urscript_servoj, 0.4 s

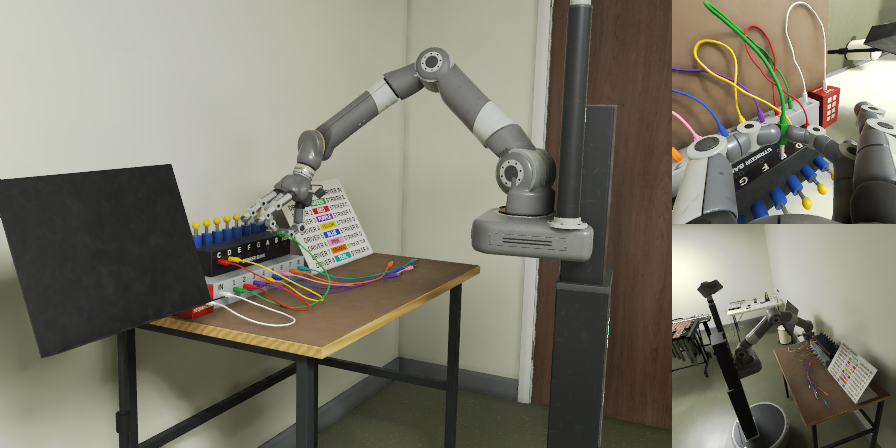R joints 26 43 33 93 2 45 -92, 706 104 183, 20 49 -85, 32 79 53, 5, tips 0 -17 157, 30 100 175, 0 11 159, -30 100 175. Torso joints 787. Base. Camera -202 1986 545, 36 -92 -16, -93 -37 1
servoj([0.4588, 0.7523, 0.5694, 1.6248, 0.0322, 0.7807, -1.6131])
rq_move(247)
set_thumb([0.000, -0.017, 0.157])
set_index([0.030, 0.100, 0.175])
set_middle([0.000, 0.011, 0.159])
set_ring([-0.030, 0.100, 0.175])
set_torso([0.787])
set_base([0.000, 0.000, 0.0000])

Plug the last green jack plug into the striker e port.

servoj([0.3743, 1.0443, 0.5176, 1.2718, -0.0333, 1.0054, -1.9350])
rq_move(255)
set_thumb([0.000, 0.000, 0.147])
set_index([0.030, 0.099, 0.175])
set_middle([0.000, -0.014, 0.141])
set_ring([-0.030, 0.099, 0.175])
